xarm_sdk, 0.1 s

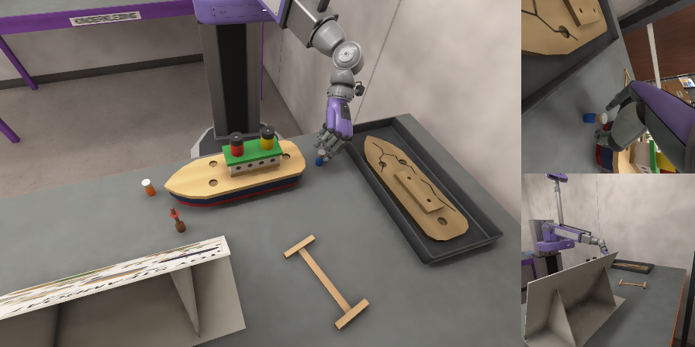R 649 171 54, 6 -47 -88, 99 13 0, 21, tips 15 20 122, 15 75 123, 6 37 87, -8 31 78, -18 32 70. Base. Camera 1102 -80 574, -61 11 -79, 17 99 1
arm.set_servo_cartesian([648.5, 171.4, 53.5, -180.0, 28.2, 97.4])
arm.set_gripper_position(193)
arm.move_thumb(15.2, 19.7, 121.7)
arm.move_index(15.1, 74.8, 122.9)
arm.move_middle(6.2, 36.8, 86.5)
arm.move_ring(-8.3, 31.1, 78.5)
arm.move_little(-18.1, 32.0, 70.5)
base.move(0.0, 0.0, 0.0)

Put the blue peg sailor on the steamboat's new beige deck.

arm.set_servo_cartesian([649.1, 171.3, 35.6, -180.2, 28.2, 97.4])
arm.set_gripper_position(191)
arm.move_thumb(15.1, 19.5, 121.8)
arm.move_index(14.6, 74.7, 122.8)
arm.move_middle(5.9, 36.2, 87.2)
arm.move_ring(-8.4, 30.7, 78.2)
arm.move_little(-17.6, 32.3, 70.6)
base.move(-0.1, 0.0, 0.0)
